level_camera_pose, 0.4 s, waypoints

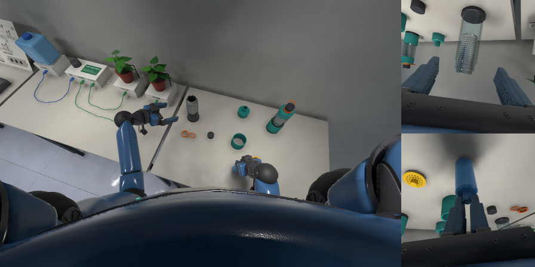R 187 742 215, -13 89 44, -96 0 -29, 13. L -153 674 455, 70 50 51, -59 0 81, 94. Base. Camera 850, 0 90 45, 100 0 0
R547686304487589544404500471013 L462668364570550551441500581094 B500500500

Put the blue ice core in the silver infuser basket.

R546682305487589543404500471000
